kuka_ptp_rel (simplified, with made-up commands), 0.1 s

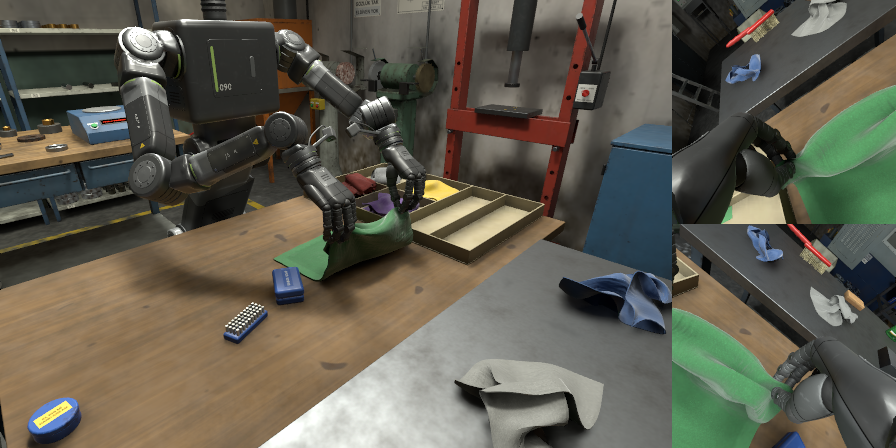R joints 38 17 -36 93 19 -81 34, 551 -108 926, -1 7 -100, 100 6 0, 3, tips 18 41 122, 24 59 126, 3 60 127, -13 52 122, -28 53 109. L joints 48 24 -52 91 27 -76 47, 555 95 924, -1 -7 -100, -100 5 0, 0, tips 17 -43 122, 24 -58 126, 4 -57 125, -13 -52 122, -28 -54 109. Torso joints 371. Base. Camera 1051 -616 1272, -64 64 -42, 71 70 -2

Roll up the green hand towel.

R: PTP_REL {A1 0.07, A2 -0.10, A3 -0.03, A4 -0.39, A5 -0.02, A6 0.26, A7 -0.09}
R: GRIP(0.0)
L: PTP_REL {A1 0.01, A2 -0.07, A3 -0.02, A4 -0.12, A5 -0.02, A6 0.06, A7 -0.02}
